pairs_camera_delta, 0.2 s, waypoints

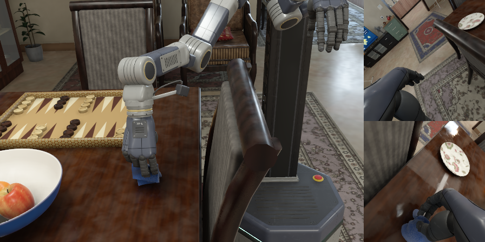R -75 112 900, 5 71 71, 1 71 -71, 6, tips 16 37 124, 24 58 125, 6 57 124, -10 43 56, -22 42 51. L 330 -200 897, 5 88 47, 4 -47 88, 96, tips 15 12 123, 21 -106 124, 4 -106 125, -13 -107 122, -28 -104 102. Camera 1316, -5 -88 -47

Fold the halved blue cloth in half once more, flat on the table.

R: position x=+0 y=+19 z=-7 rotation rx=-4.4 ry=+0.0 rz=+0.4 grip=-6 thumb thumb_x=+0 thumb_y=+13 thumb_z=-4 index index_x=-1 index_y=-5 index_z=-2 middle middle_x=+0 middle_y=-4 middle_z=-3 ring ring_x=+0 ring_y=+0 ring_z=+0 little little_x=+1 little_y=-1 little_z=+1 | L: rotation rx=+0.0 ry=+0.0 rz=+0.1
